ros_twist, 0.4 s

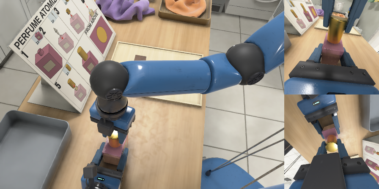R 552 106 119, 0 0 -100, 100 -10 0, 37. L 551 122 44, 5 -97 -24, -100 -5 0, 56. Base. Camera 423 382 703, 13 -58 -80, -96 -29 5

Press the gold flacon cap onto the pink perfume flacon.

right_twist: {linear: {x: -0.001, y: 0.001, z: -0.014}, angular: {x: 0.00, y: 0.00, z: 0.00}}
right_gripper: {position: 0.027}
left_twist: {linear: {x: 0.000, y: 0.000, z: 0.000}, angular: {x: 0.00, y: 0.00, z: 0.00}}
left_gripper: {position: 0.050}
cmd_vel: {linear: {x: 0.000, y: 0.000}, angular: {z: 0.000}}
